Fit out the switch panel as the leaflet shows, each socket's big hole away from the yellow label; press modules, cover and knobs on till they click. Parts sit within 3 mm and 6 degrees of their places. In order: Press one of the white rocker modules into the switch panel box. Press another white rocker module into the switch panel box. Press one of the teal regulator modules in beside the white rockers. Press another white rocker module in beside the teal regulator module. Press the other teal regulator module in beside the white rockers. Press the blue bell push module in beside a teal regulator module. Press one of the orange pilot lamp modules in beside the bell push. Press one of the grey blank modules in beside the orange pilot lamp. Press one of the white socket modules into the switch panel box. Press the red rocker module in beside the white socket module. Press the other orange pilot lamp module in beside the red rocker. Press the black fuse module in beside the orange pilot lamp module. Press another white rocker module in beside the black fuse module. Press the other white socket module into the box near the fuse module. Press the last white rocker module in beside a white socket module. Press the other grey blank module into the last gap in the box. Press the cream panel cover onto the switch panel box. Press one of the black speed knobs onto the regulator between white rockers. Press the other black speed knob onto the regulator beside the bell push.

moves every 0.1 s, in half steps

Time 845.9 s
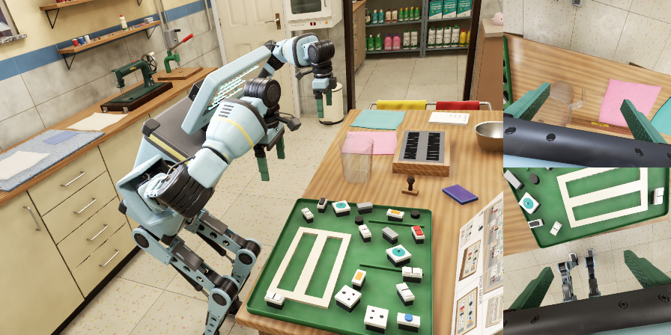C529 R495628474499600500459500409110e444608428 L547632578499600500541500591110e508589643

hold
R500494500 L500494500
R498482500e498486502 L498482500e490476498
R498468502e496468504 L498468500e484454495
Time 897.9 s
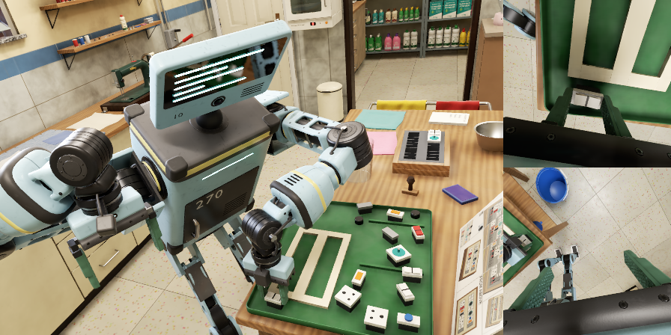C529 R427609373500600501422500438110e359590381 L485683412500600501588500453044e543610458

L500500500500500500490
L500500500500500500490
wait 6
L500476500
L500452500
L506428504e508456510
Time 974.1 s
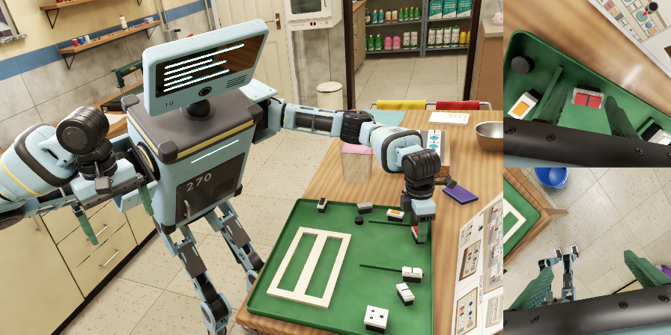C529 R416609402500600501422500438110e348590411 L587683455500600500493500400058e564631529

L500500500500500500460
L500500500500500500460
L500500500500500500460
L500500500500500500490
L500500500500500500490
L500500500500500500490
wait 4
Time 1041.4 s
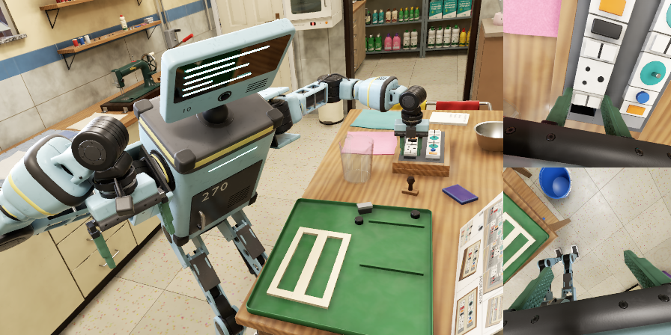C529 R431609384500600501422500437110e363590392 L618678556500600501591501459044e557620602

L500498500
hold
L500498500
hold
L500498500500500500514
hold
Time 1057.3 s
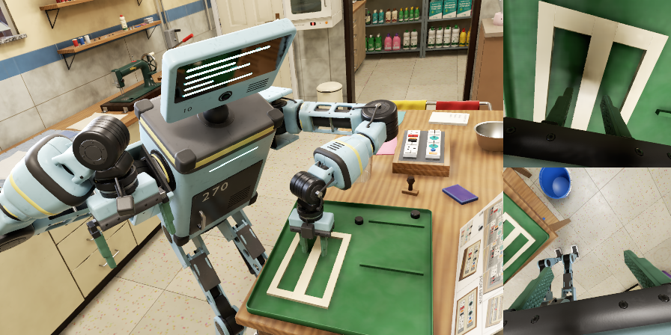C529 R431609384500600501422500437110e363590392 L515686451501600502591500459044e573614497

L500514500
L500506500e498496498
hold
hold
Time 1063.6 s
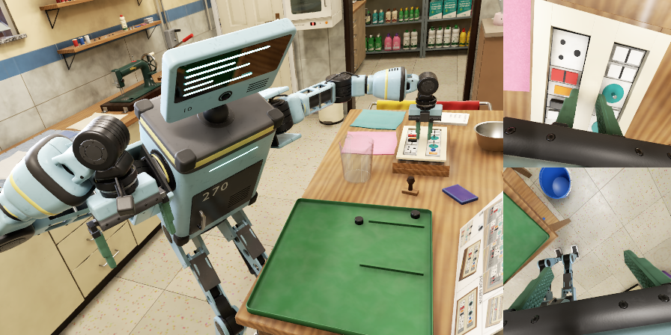C529 R431609384500600501422500437110e363590392 L639676577498600500591501458028e564618595

L498502500500494500500
L500502500500500500500
L502502500500504500500
hold
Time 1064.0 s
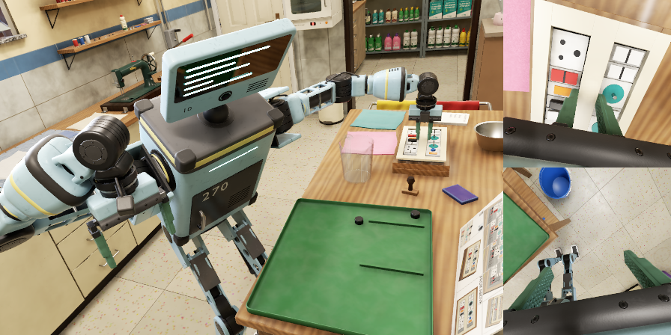C529 R431609384500600501422500437110e363590392 L639676577499600500591501458028e564618595

L500500500500500500514
L500500500500498500503
hold
L500498500
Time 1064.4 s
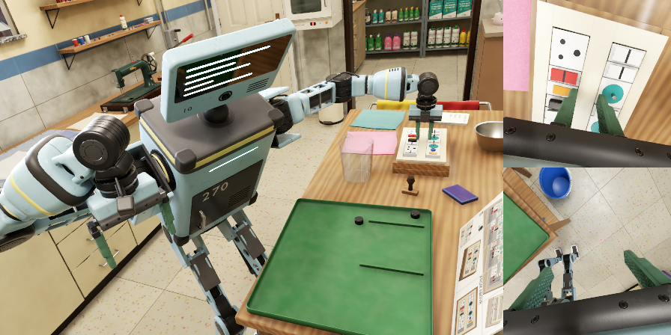C529 R431609384500600501422500437110e363590392 L639676577499600500591501459031e564618595

L500496500
L500486498
L500478496
L493482486500500498500
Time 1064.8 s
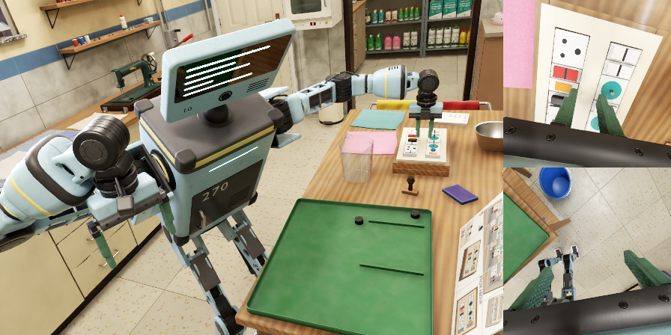C529 R431609384500600501422500437110e363590392 L639673577499600500591501459031e564618595

L485490473500500498469
L481498467
L483504467
L491506478
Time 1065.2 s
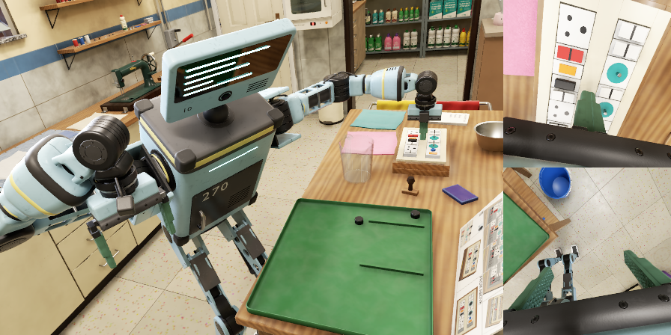C529 R431609384500600501422500437110e363590392 L635673570499600500591501459000e563618596

hold
hold
hold
L500510500
L500520500
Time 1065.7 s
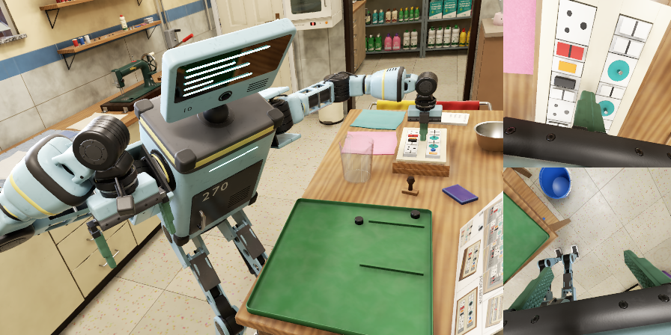C529 R431609384500600501422500437110e363590392 L635673570499600500591501459000e563618596

L500522500
L500518500
L500514500
L500516502
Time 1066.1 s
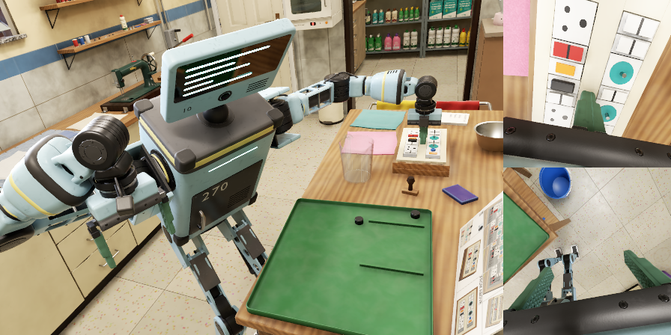C529 R431609384500600501422500437110e363590392 L635676570500600500591500459000e563618596

L500518502
hold
hold
L500494502e496508502
L498472498502500500540
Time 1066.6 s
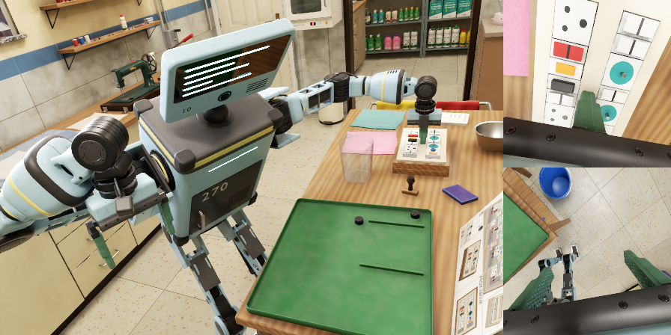C529 R431609384500600501422500437110e363590392 L635676570499600500591501459000e563619596

L491446478
L480438455
L467454429
L460478410
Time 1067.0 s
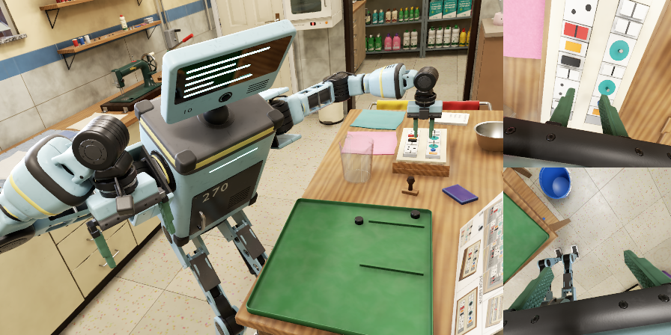C529 R431609384500600501422500437110e363590392 L631665561500600500591500459040e563618596

L456492402498500500500
L454498400
L454500400
L456500400
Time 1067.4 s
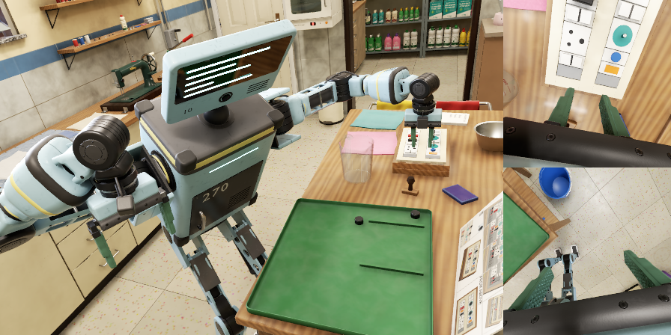C529 R431609384500600501422500437110e363590392 L621664540500600500591500459040e566617593

L456502402
L454500402
L454500400
L454502400e534484449
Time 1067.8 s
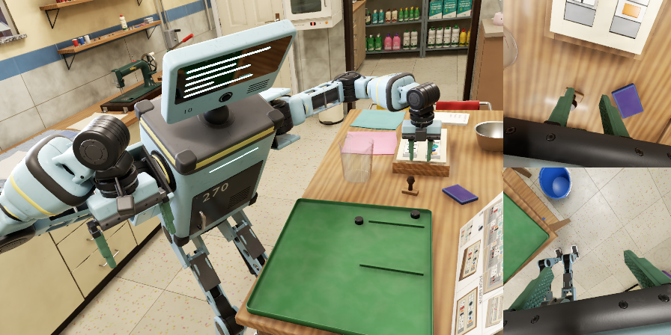C529 R431609384499600501422500437110e363590392 L612664519500600501591500459040e572616584

Re496494504 L454506402498500502500e530480443
L456512402
L458524406
L458536410
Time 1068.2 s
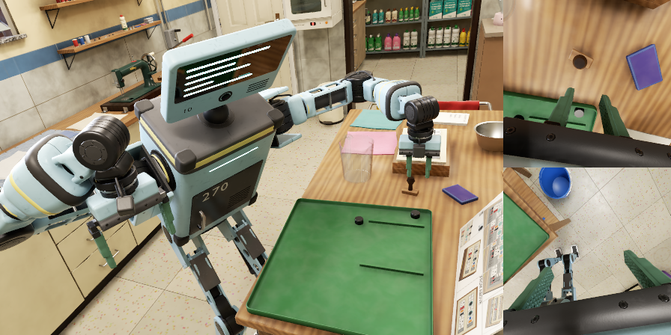C529 R431609384500600501422500437110e363590392 L602667498500600500591500460040e579612571

L463544422
L469542435
L478534451
L483526463e507498468
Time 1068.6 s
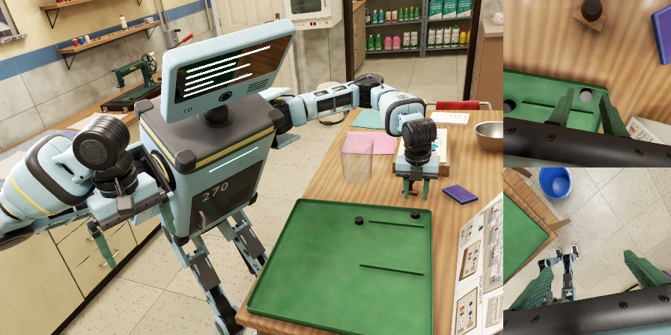C529 R431609384500600501422500437110e363590392 L596676483500600501591500460040e583613559

L489516476
L493510486
L498506496
L500500498
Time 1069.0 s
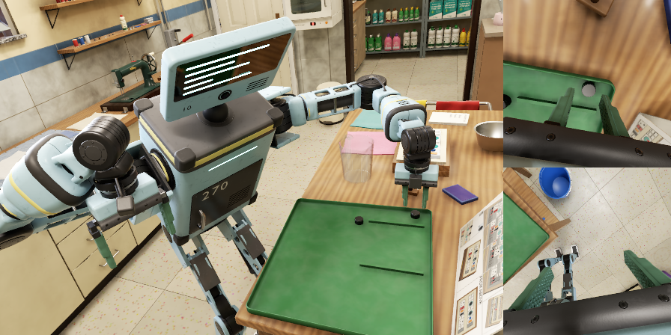C529 R431609384500600501422500437110e363589393 L594678480500600501591500460040e583613555

hold
hold
L502516500
L504534498
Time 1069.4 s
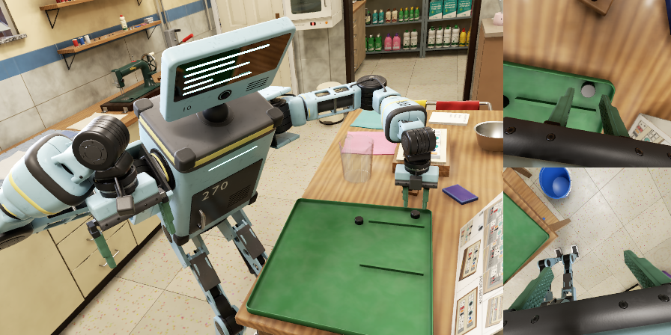C529 R431609384500600501422500437110e363589393 L594680480500600500592500460040e584613555

L502540498
L500534500500502500500
L500522500
L500514500
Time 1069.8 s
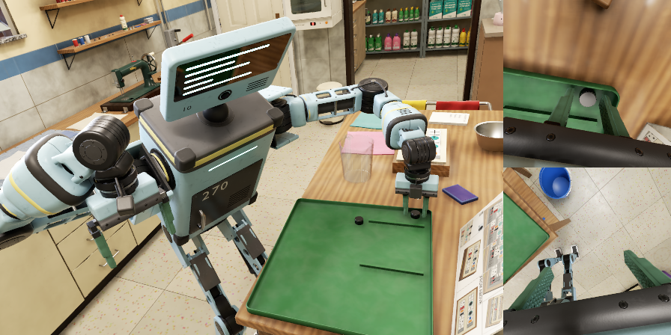C529 R431609384500600501422500437110e363589393 L594687479500600500591500459040e584615554

hold
hold
L500500502500500500460
hold
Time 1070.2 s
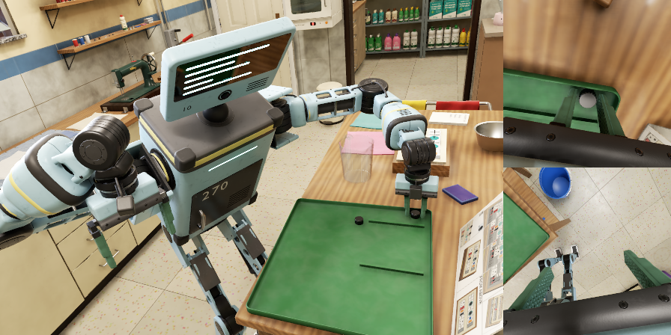C529 R431609384500600501422500437110e363589393 L594687480500600500591500459025e584616554

L500500500
hold
hold
hold
L500476500
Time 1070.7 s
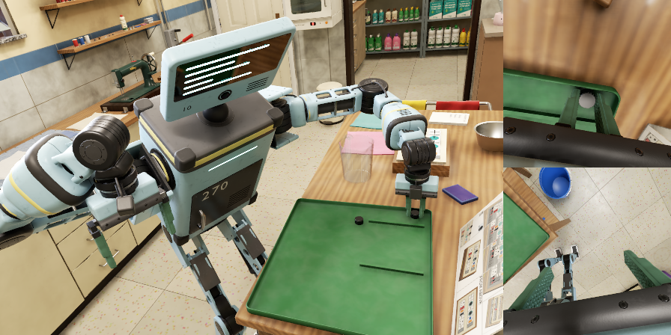C529 R431609384500600501422500437110e363589393 L594687480500600501591500459024e584616554

L502450502
L504422508
L509412518500500500500e495472524
L524414541e490476542
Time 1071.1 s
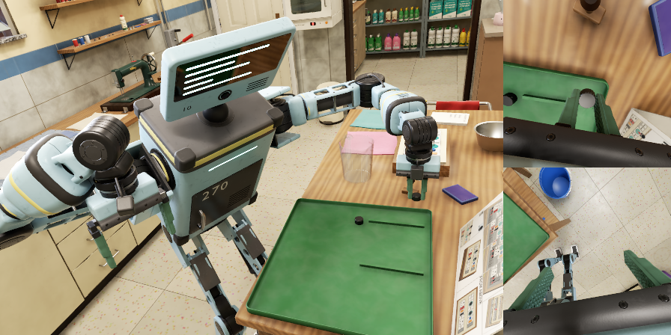C529 R431609384500600501422500437110e363589393 L596670482500600500591500459024e583612557

L537430566e486488555
L547456584e479502567
L552478594e475510569
L556494600e473516567
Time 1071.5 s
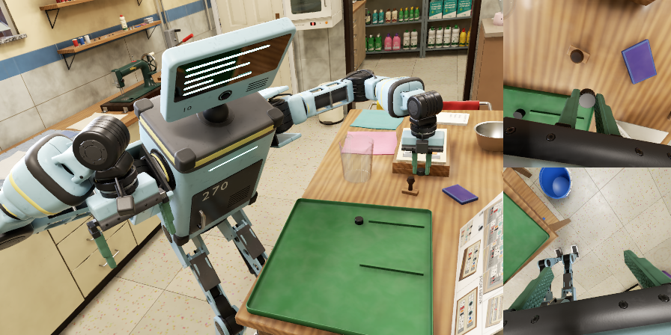C529 R431609384500600501422500437110e363589393 L606662501500600499591500459024e579611571

L556498600e472516561
L556500600e472514555
L556500598
L556500598
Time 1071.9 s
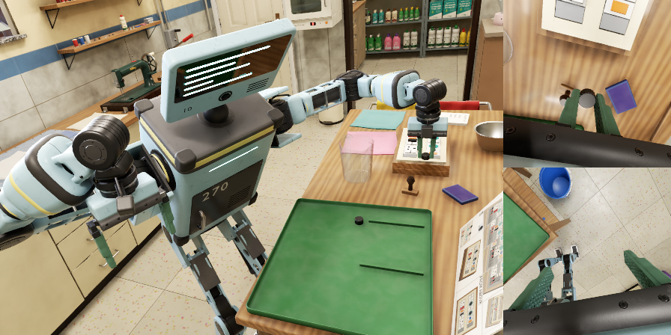C529 R431609384500600501422500437110e363590393 L618662522499600499591500459024e573614583

L554500600502498500500
L554500600
L556500600
L556500600
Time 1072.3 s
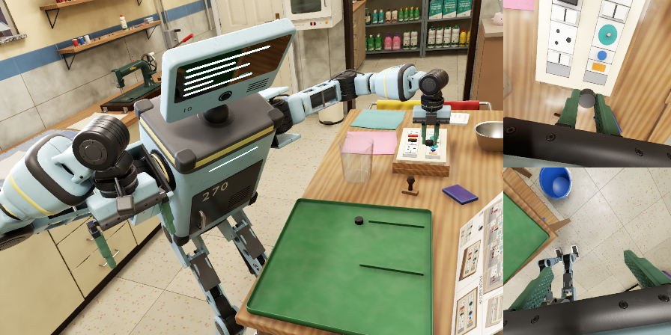C529 R431609384500600501422500437110e363590393 L630662544499600499591501459024e569616589

L556500600
L554504598
L554510596
L549516586
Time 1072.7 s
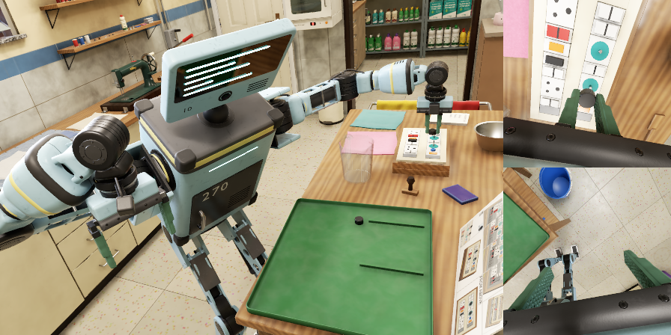C529 R431609384500600501422500437110e363590393 L641663565499600498591501459024e568616589

L541522574
L532524555
L524522539
L515516525
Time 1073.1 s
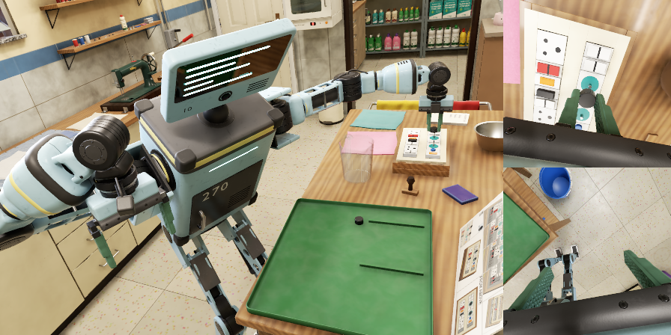C529 R431609384500600501422500437110e363590393 L647668576499600499591500459024e571615586

L510510512
L504504504
hold
hold
L502508500
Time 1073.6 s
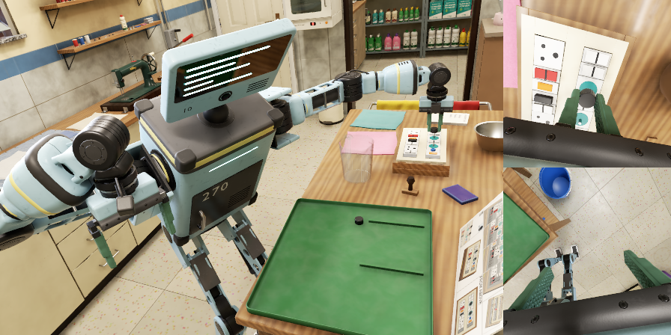C529 R431609384500600501422500437110e363590393 L648669577500600499591500459024e571616585

L504516498500500502500
L504516498
L502512498
L500510500
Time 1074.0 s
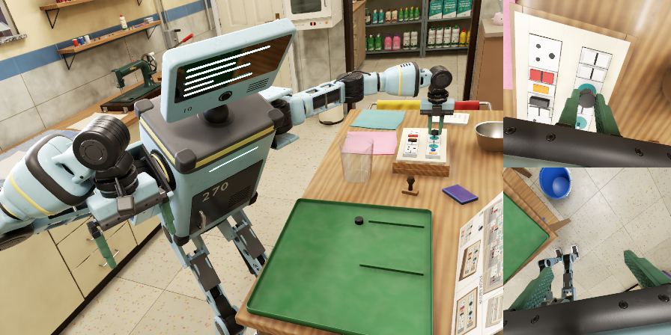C529 R431609384500600501422500437110e363590393 L649672577499600499591501459024e572616584

L498512500
L500514500
L500516502
L500516502
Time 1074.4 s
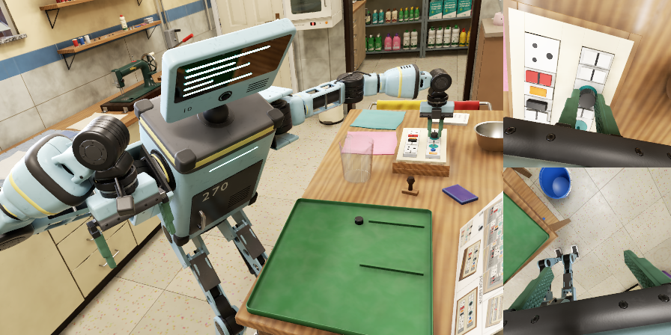C529 R431609384500600501422500437110e363590393 L648674577499600498591501459024e572616584

L500514502
L500516502
L500518502
L500510502
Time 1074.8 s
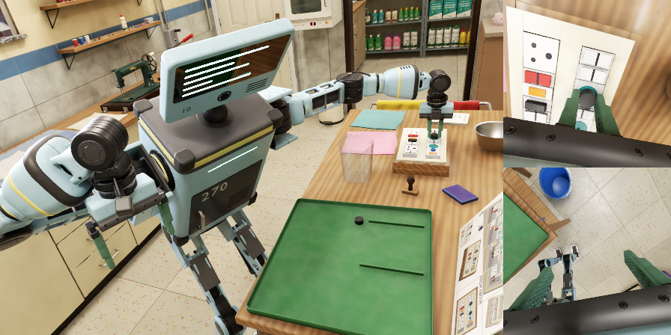C529 R430609384500600501422500437110e363589393 L648675576500600498591500460024e572616584

L500502502
L500498502
hold
hold
L500498502502500500517
